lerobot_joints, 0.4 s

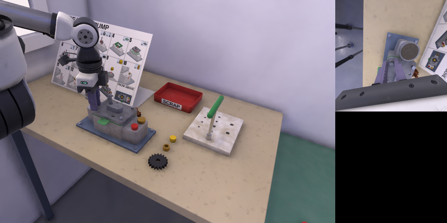R joints -87 106 97 135 83 74 -160, 559 117 104, 0 -1 -100, 91 41 0, 19. Torso joints 666. Base. Camera 124 -336 517, 74 34 -58, 46 -88 7
{"j1.pos": -87.0, "j2.pos": 106.4, "j3.pos": 96.7, "j4.pos": 135.1, "j5.pos": 82.5, "j6.pos": 73.6, "j7.pos": -160.4, "grip.pos": 17, "t1.pos": 665.5, "forward.pos": 0.0, "left.pos": 0.0, "turn_left.pos": 0.0}

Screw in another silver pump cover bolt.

{"j1.pos": -86.9, "j2.pos": 106.3, "j3.pos": 97.0, "j4.pos": 135.0, "j5.pos": 82.8, "j6.pos": 73.5, "j7.pos": -160.4, "grip.pos": 17, "t1.pos": 665.5, "forward.pos": 0.0, "left.pos": 0.0, "turn_left.pos": 0.0}
